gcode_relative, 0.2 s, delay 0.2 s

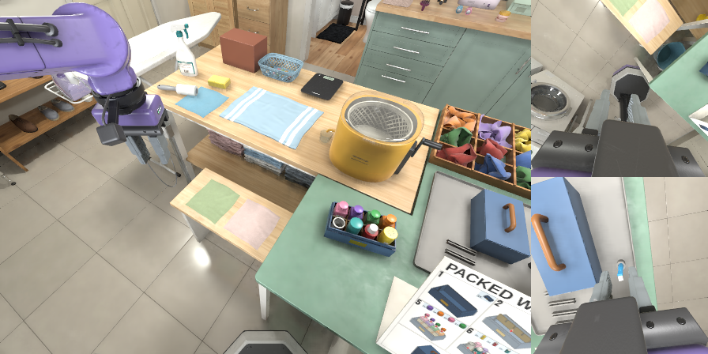R 357 -804 134, 21 -13 -97, -52 -85 0, 28. L 451 220 393, 0 0 -100, 0 -100 0, 31. Base. Head 0 52. Camera 126 0 740, 62 0 -79, 0 -100 0

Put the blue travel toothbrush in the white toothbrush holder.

T1 G91 G1 X0.0 Y-0.8 Z-4.0
